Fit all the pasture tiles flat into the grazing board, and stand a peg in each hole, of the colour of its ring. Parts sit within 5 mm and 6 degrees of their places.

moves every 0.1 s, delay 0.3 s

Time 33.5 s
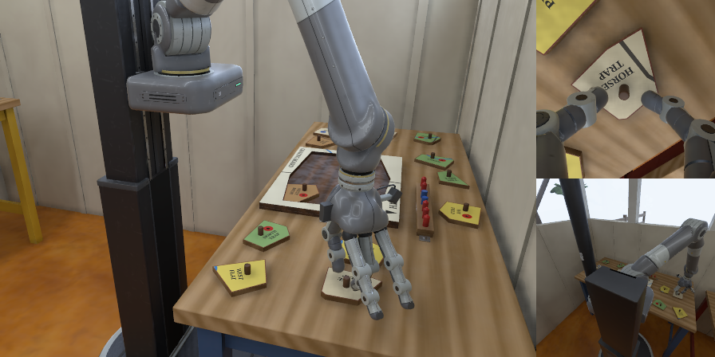C524 R539623418502600499541498409033t500469676i530623658m500526677r470622660e497471458

R500502500t500502500i500500499m500499500r500505495
Rt500503499i500499501m500495498r500505496
R500500500t500499500i500501499m500501500r500506495
Rt500500501m500501501
hold
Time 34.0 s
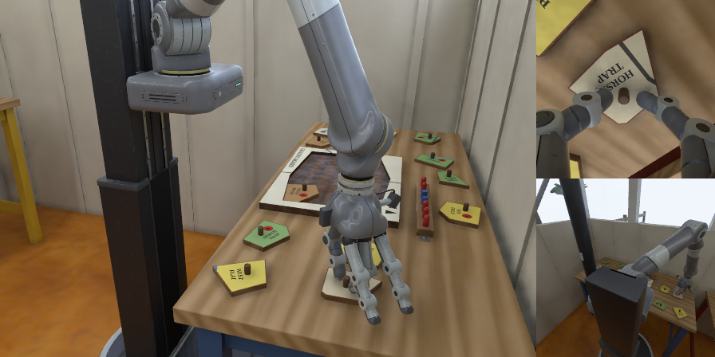C524 R539625418502600499541498409025t500474676i530623658m500522677r470619662e498472458

Rt500503500m500498501
Rt500505500m500495500
Rt500506500m500495500
Rt500505500m500495500
Rt500505500m500495500
Rt500506500m500495500
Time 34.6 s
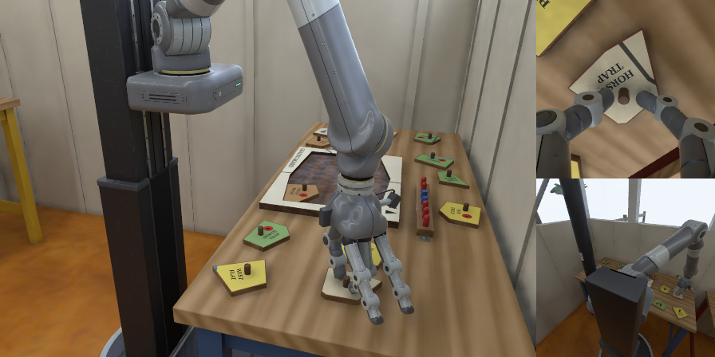C524 R539625418502600499541498409021t500476676i530625657m500521678r470624657e498473458

Rm500495500
Rt500501499m500498499
Rt500505497i500497502m500492496r500499501
Rt500509496i500493506m500485493r500495505
Rt500512495i500493506m500482492r500491508
Ri500492506r500491507
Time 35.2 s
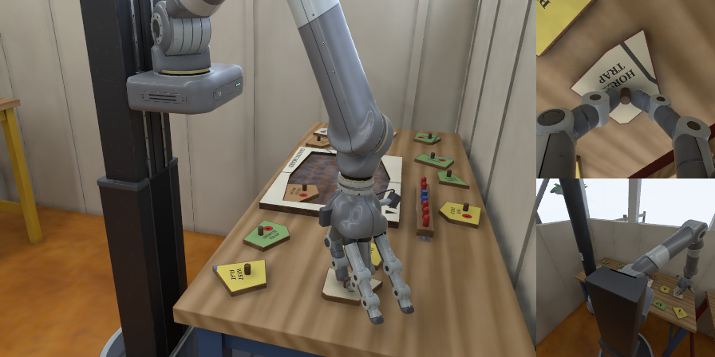C524 R539625418502600499541498409009t500482677i530625657m500515679r470625657e498472458

Ri500492506r500492506
Ri500492506r500492506
Ri500492505r500492505
R500498500i500492505r500492505
R500489500i500492505
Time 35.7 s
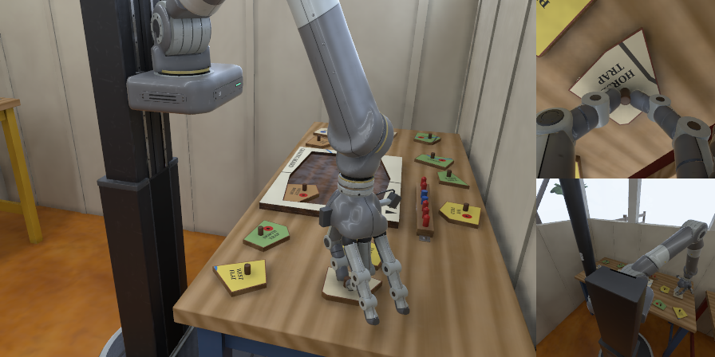C524 R539625418502600499541498409007t500483675i530615665m500514678r470614665e498473458

R500478502i500492505r500494504
R499471513500497500500i500492504r500494503
R499470525500494500500
R499479535500489501500
R498491543500485501500i500497501r500497501
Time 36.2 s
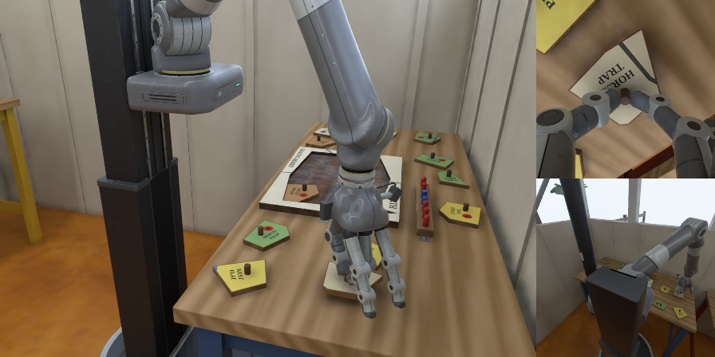C524 R539620418502600498541498409007t500483675i530603673m500514678r470605672e496469459

R497497545500483500500i500497501r500496502
R496498544501483500500
R496498542501483501500e499490512
R497499539500483501500
R498501538500483500500
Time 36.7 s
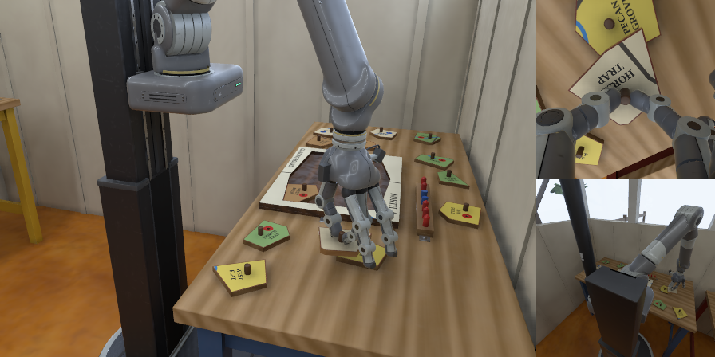C524 R539611438503600498561497421007t500483675i530595676m500514678r470598675e494456470

R497502539501483500500
R497501538501484501500
R498500536500484501500
R499499536500483500500
R499498537501483500500
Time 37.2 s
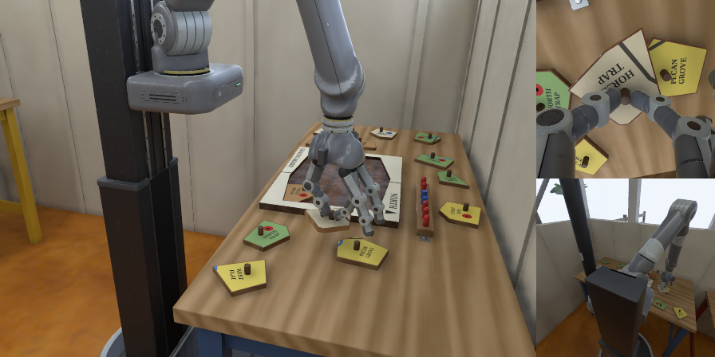C524 R537611461503600499583497445007t500483675i530594676m500514678r470596676e495451478

R498498537501483500500
R496500538500483501500
R496500538500483501500
R498500537500483500500
R498500537501483500500
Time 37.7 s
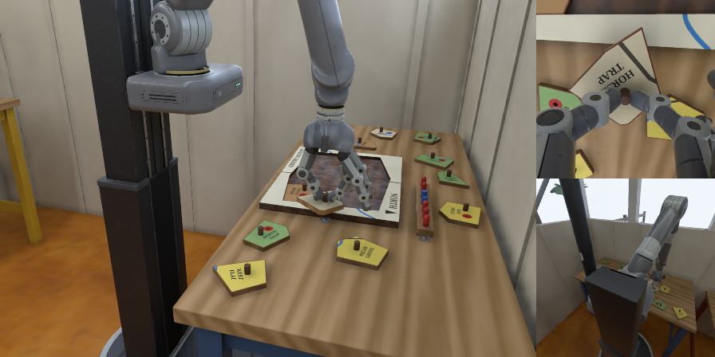C524 R536610482502600500597498475007t500483675i530594676m500514678r470596676e498447488

R497500538501483500500
R498500540500483500500
R497501541500484500500
R497501542500483500500
R497500542500483500500
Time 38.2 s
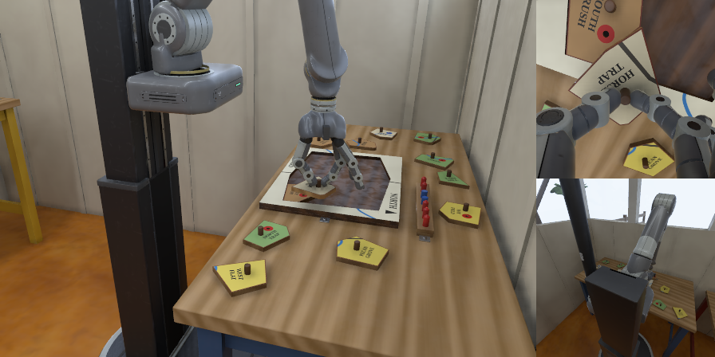C524 R534610504502600501600498508007t500483675i530594676m500514678r470596676e503445500

R498500544501484500500
R498502545501484500500
R497508543500485500500
R497514540500487500500
R498517526500491500500
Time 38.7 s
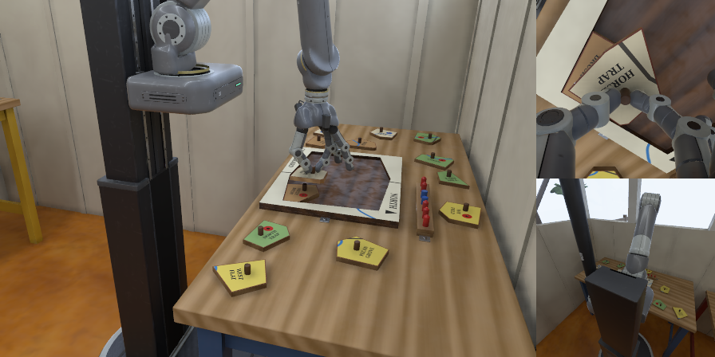C524 R532611528502600501592498540007t500483675i530594676m500514678r470596676e507445517

R500517512
R500510503501499500500
hold
hold
hold
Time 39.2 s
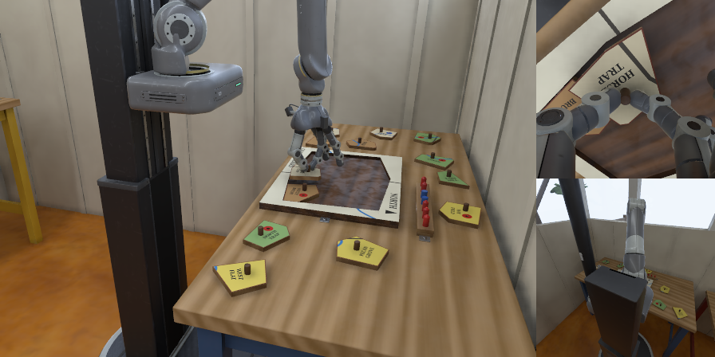C524 R531618546501600501582498558007t500483675i530594676m500514678r470596676e513451535

R500500500
R498501500502501499500
R497501500503502499500
R498502499502502500500
R499504499501501500500
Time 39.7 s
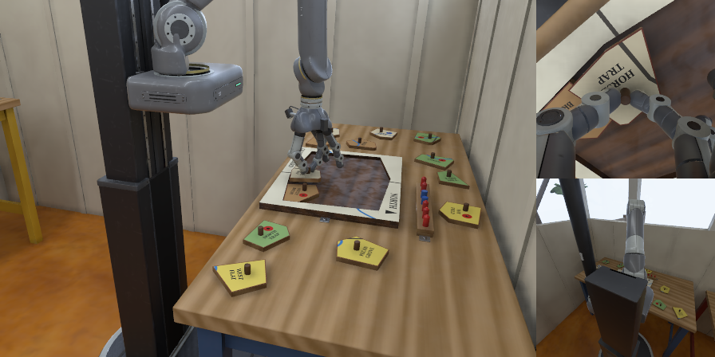C524 R531619546501600502582498558007t500483675i530594676m500514678r470596676e514451535

R500504500
R500504501
R499503500
R498502499
R498502500
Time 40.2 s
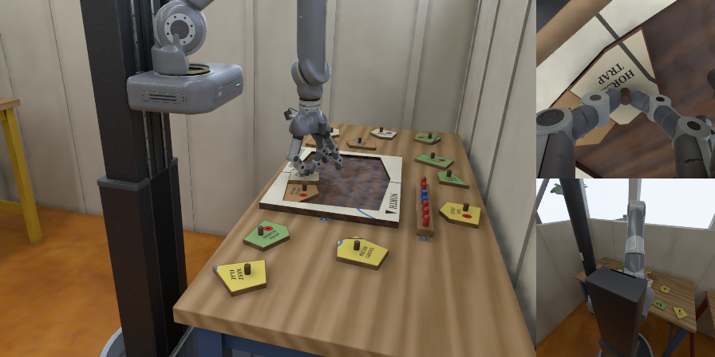C524 R530621546502600505583495556007t500483675i530594676m500514678r470596676e515452534

R499502500
hold
R500501499
R499502499
hold
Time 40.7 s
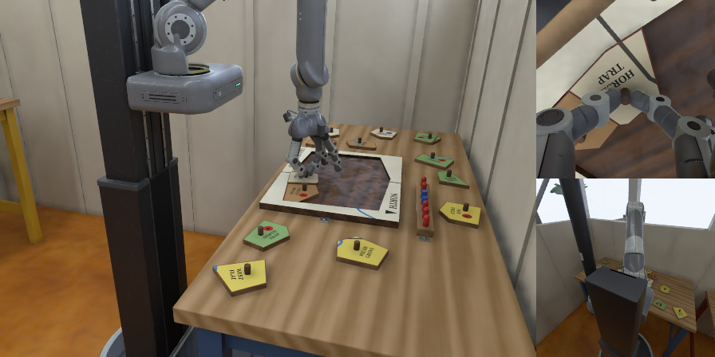C524 R529622546502600505583495556007t500483675i530594676m500514678r470596676e516454536

R500501500
hold
R500501500
R500502500
hold
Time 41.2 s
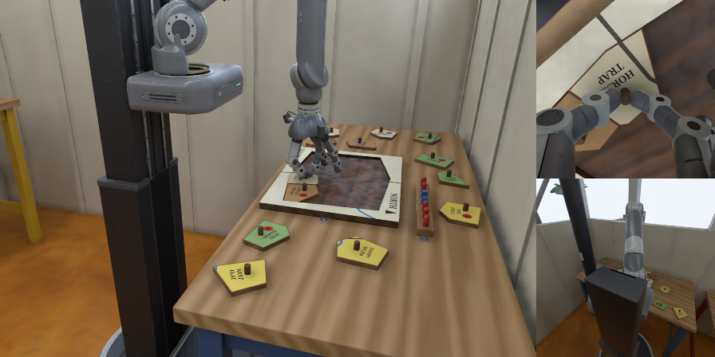C524 R529623546502600505583495556007t500483675i530594676m500514678r470596676e517454537

R500500500
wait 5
Rt500505498m500491497
Rt500499500m500499500
Rt500498500m500501500
Rt500497500m500503500
Rt500497500m500504500
Rt500492500i500509496m500508500r500508496
Rt500491501i500519490r500517490
R500500500t500490501i500520489r500517490
